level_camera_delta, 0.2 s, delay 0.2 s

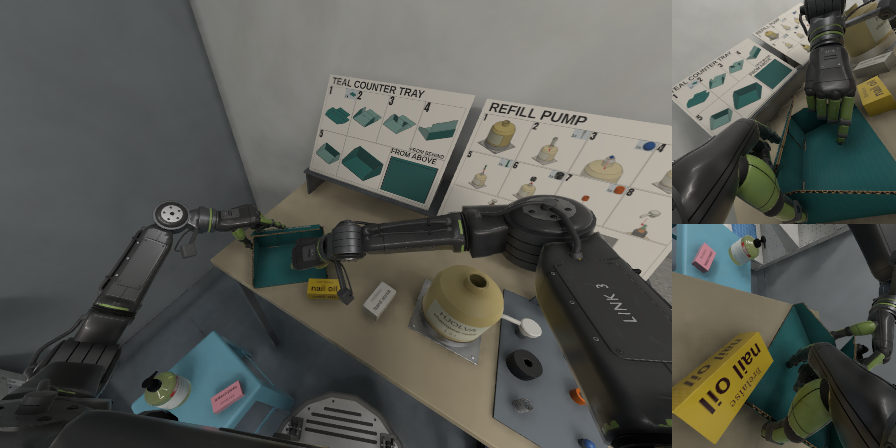R -65 520 366, 6 85 53, -99 11 -6, 54, tips 15 2 124, 15 98 125, 7 43 74, -10 40 66, -21 39 59. L -196 474 421, 40 90 18, -83 44 -35, 62, tips 12 5 124, 13 -100 125, 6 -44 68, -10 -41 60, -22 -40 54. Base. Head 8 45. Camera 1341, 0 71 71, 100 0 0

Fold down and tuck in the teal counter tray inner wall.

R500512498499500496501t500502500i507507499m500500500r500500500l500500500 L508512475503500515487t503497501i502501501m500500504r500501503l501501502 B500500500 E499500
